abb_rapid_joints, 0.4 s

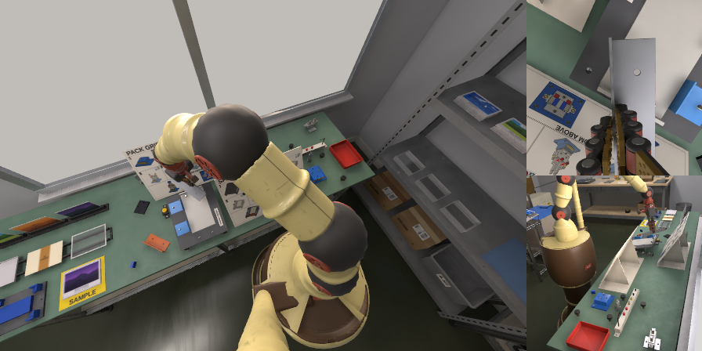R joints -48 20 29 87 -5 34 4, 464 468 190, 14 8 -99, -75 66 -5, 2. Torso joints 263. Base. Camera 41 189 955, 47 -7 -88, -13 -99 1
MoveAbsJ [-48.4,20.0,29.2,87.3,-5.3,34.2,4.1], vmax, fine, tool0;
g_MoveTo 2.2;
Set_torso [262.9];
Set_base [0.0,0.0,0.0];

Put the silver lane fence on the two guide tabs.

MoveAbsJ [-57.1,17.3,31.8,89.9,-11.5,31.9,35.2], vmax, fine, tool0;
g_MoveTo 0.0;
Set_base [0.1,-0.1,0.0];
